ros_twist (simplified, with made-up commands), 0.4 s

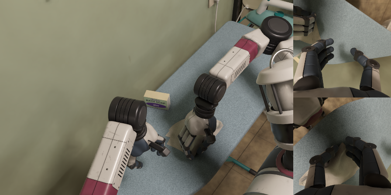R 487 4 908, -4 37 -93, 58 76 28, 18, tips 0 -19 145, 23 18 147, 0 17 147, -23 17 146. L 555 150 1007, 0 -11 -99, 0 99 -11, 44, tips 0 32 145, 23 -30 147, 0 -30 147, -23 -30 147. Camera 191 434 1796, 49 -43 -76, -75 -65 -11

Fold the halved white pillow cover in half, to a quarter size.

right_twist: {linear: {x: -0.001, y: -0.006, z: 0.075}, angular: {x: -0.05, y: 0.00, z: 0.09}}
right_gripper: {position: 0.035}
right_thumb: {thumb_x: 0.000, thumb_y: -0.019, thumb_z: 0.000}
right_index: {index_x: 0.000, index_y: 0.018, index_z: 0.000}
right_middle: {middle_x: 0.000, middle_y: 0.018, middle_z: 0.000}
right_ring: {ring_x: 0.000, ring_y: 0.018, ring_z: 0.000}
left_twist: {linear: {x: 0.000, y: 0.000, z: 0.000}, angular: {x: 0.00, y: 0.00, z: 0.00}}
left_gripper: {position: 0.044}
left_thumb: {thumb_x: 0.000, thumb_y: 0.000, thumb_z: 0.000}
left_index: {index_x: 0.000, index_y: 0.000, index_z: 0.000}
left_middle: {middle_x: 0.000, middle_y: 0.000, middle_z: 0.000}
left_ring: {ring_x: 0.000, ring_y: 0.000, ring_z: 0.000}
